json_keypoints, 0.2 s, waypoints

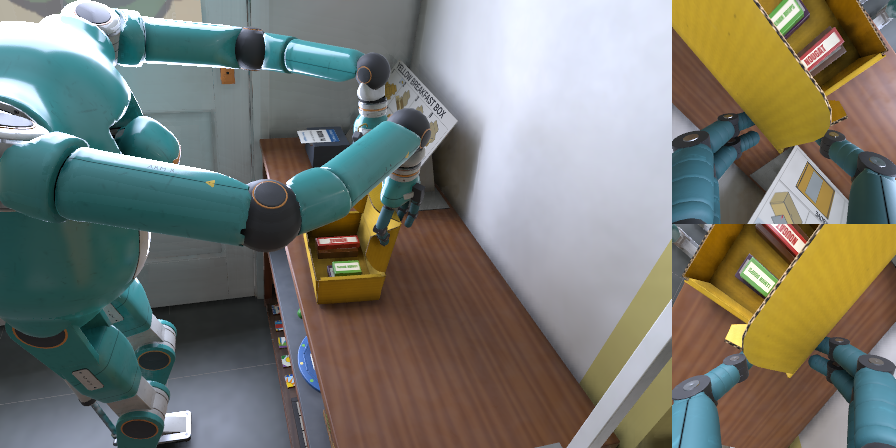R 596 -72 942, 10 15 -98, 71 68 18, 51, tips 0 -35 146, 12 33 147, -12 33 147. L 594 118 940, 10 -15 -98, -75 64 -18, 51, tips 0 35 146, 12 -33 146, -12 -33 146. Base. Camera 321 -808 1533, 17 78 -61, 99 -15 8
{"right": {"points": [584.5, -90.1, 1060.0, 571.2, -95.8, 935.7, 621.6, -48.0, 948.2], "thumb": [0.0, -34.7, 145.8], "index": [11.5, 33.0, 146.8], "middle": [-11.5, 33.0, 146.8]}, "left": {"points": [581.2, 135.9, 1058.5, 567.1, 140.7, 934.3, 620.4, 95.7, 946.7], "thumb": [0.0, 35.2, 145.6], "index": [11.5, -33.1, 146.5], "middle": [-11.5, -32.7, 146.2]}, "base": [0.0, 0.0, 0.000]}

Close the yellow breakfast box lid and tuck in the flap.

{"right": {"points": [560.7, -96.9, 1051.9, 558.5, -94.2, 927.0, 604.7, -45.2, 947.0], "thumb": [0.0, -34.3, 145.8], "index": [11.5, 32.2, 147.1], "middle": [-11.5, 33.2, 146.9]}, "left": {"points": [556.8, 135.3, 1056.1, 552.9, 133.8, 931.1, 602.0, 87.3, 949.9], "thumb": [0.0, 34.2, 145.0], "index": [11.5, -33.3, 146.5], "middle": [-11.5, -31.2, 146.8]}, "base": [0.4, -0.2, 0.000]}
